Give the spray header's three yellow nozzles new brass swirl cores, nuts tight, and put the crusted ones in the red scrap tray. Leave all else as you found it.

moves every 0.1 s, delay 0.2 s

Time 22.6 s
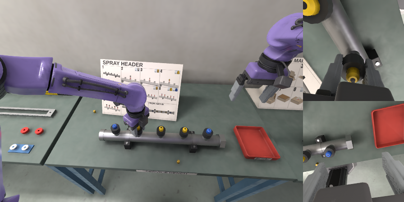C546 R585586337498600499600501493094e564508259 L484632333501600502445502416036e426531297 E505546

L500500498501445500500
L500500498501444500500
L500500498501445500500
L500500498501444500500e524485488
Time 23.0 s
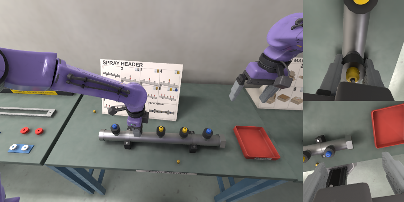C546 R585586337498600499600501493094e564508259 L484632332499600502500502400036e432526294 E505546

L500499497500445500500
L500499497500445500500
L500499497500445500500
L500499497500445500500
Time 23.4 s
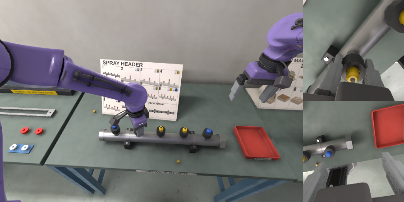C546 R585586337498600499600501493094e564508259 L485632331498600501561502421036e439522290 E505546

L500499497500444500500
L501499497500444501500
L501499497500444501500
L501499496500445501500
